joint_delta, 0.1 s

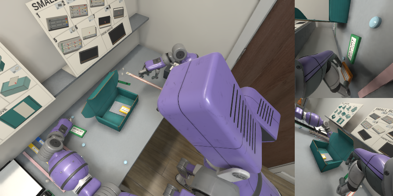R joints 58 48 4 109 80 -79 -21, 532 -265 980, 25 23 -94, 69 64 34, 30, tips 16 16 107, 16 77 107, 6 43 74, -10 40 66. L joints 89 21 -28 51 69 -53 -103, 776 186 874, 74 8 -67, -11 99 0, 31, tips 15 -15 112, 15 -78 112, 6 -45 62, -10 -43 56. Torso joints 357. Base. Camera 228 208 1620, 30 -47 -83, -84 -54 0

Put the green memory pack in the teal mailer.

R499501501503500500502500t500501500m500500500r500500500 L468535498602482480569490t500493498i501506499m500500501r500500500 B500500500
